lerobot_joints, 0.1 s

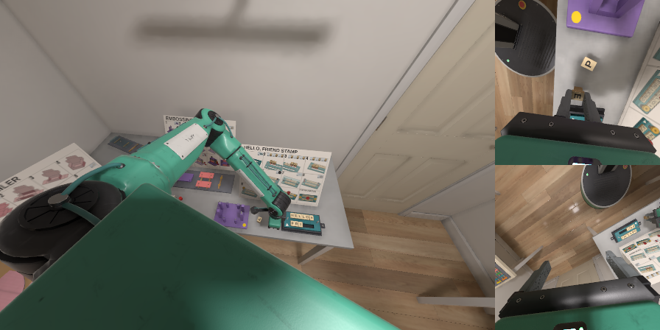R joints 48 77 -25 127 -83 114 -134, 407 -411 494, 0 0 -100, 0 100 0, 110. L joints 72 19 -126 102 60 -56 27, 415 63 47, 1 0 -100, 95 32 1, 23. Torso joints 841. Base. Head 29 52. Camera 122 34 825, 54 30 -78, 48 -88 0
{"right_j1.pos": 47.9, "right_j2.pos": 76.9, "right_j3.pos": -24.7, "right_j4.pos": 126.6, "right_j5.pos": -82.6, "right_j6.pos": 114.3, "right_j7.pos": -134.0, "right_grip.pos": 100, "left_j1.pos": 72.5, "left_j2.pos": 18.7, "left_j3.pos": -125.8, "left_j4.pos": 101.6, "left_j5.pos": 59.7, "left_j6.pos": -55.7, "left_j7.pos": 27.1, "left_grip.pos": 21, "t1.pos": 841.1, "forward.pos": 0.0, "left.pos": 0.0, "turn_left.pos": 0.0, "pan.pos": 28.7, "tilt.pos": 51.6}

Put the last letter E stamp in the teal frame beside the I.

{"right_j1.pos": 48.1, "right_j2.pos": 76.9, "right_j3.pos": -24.6, "right_j4.pos": 126.5, "right_j5.pos": -82.5, "right_j6.pos": 114.5, "right_j7.pos": -134.0, "right_grip.pos": 100, "left_j1.pos": 75.9, "left_j2.pos": 19.2, "left_j3.pos": -125.2, "left_j4.pos": 105.4, "left_j5.pos": 62.0, "left_j6.pos": -57.4, "left_j7.pos": 28.0, "left_grip.pos": 0, "t1.pos": 840.1, "forward.pos": -0.1, "left.pos": -0.2, "turn_left.pos": 0.0, "pan.pos": 28.7, "tilt.pos": 51.6}
